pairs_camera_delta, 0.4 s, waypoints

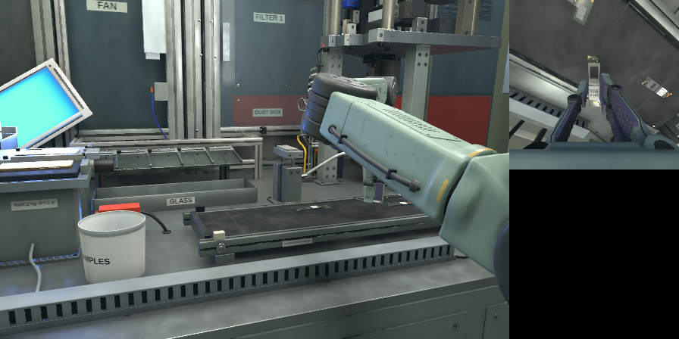R 282 62 951, -1 98 20, 64 -15 76, 19. Camera 1124, 1 -98 -20

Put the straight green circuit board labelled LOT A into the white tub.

position x=-6 y=-12 z=-5 rotation rx=-0.1 ry=+0.0 rz=+0.0 grip=-10
